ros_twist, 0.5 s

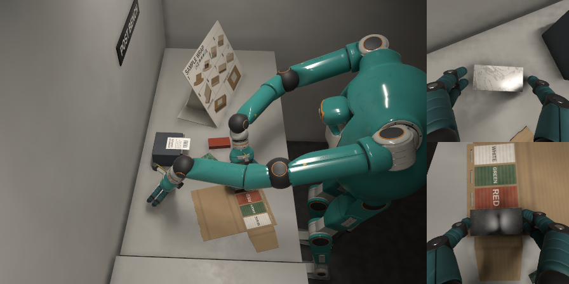R 430 181 28, -20 43 -88, 91 41 -1, 86, tips 0 -55 145, 12 49 146, -12 49 147. L 726 266 28, 44 -16 -88, -33 -94 1, 105, tips 0 62 146, 12 -61 146, -12 -61 147. Base. Camera 421 989 1141, 11 -66 -74, -99 -17 1

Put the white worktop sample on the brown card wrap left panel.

right_twist: {linear: {x: 0.000, y: 0.000, z: -0.006}, angular: {x: 0.00, y: 0.00, z: 0.00}}
right_gripper: {position: 0.071}
right_thumb: {thumb_x: 0.000, thumb_y: 0.003, thumb_z: -0.001}
right_index: {index_x: 0.000, index_y: 0.000, index_z: 0.000}
right_middle: {middle_x: 0.000, middle_y: 0.000, middle_z: 0.000}
left_twist: {linear: {x: 0.004, y: -0.002, z: -0.012}, angular: {x: 0.00, y: 0.00, z: 0.00}}
left_gripper: {position: 0.084}
left_thumb: {thumb_x: 0.000, thumb_y: -0.021, thumb_z: 0.002}
left_index: {index_x: 0.000, index_y: 0.021, index_z: 0.002}
left_middle: {middle_x: 0.000, middle_y: 0.018, middle_z: 0.002}
cmd_vel: {linear: {x: 0.000, y: 0.000}, angular: {z: 0.000}}
